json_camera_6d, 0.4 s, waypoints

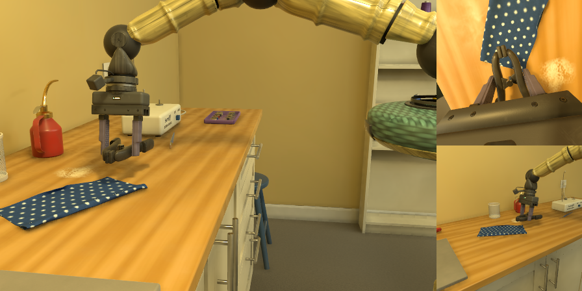R -206 9 936, -3 100 3, -98 -3 17, 57. Camera 293, 0 -97 -23
{"arm": {"position": [-0.206, 0.009, 0.936], "rotation": [-0.175, 0.024, -0.984, -0.984, -0.030, 0.174], "gripper": 0.057}}

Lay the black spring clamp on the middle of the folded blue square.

{"arm": {"position": [-0.251, 0.032, 0.851], "rotation": [-0.479, -0.002, -0.878, -0.873, -0.110, 0.476], "gripper": 0.047}}
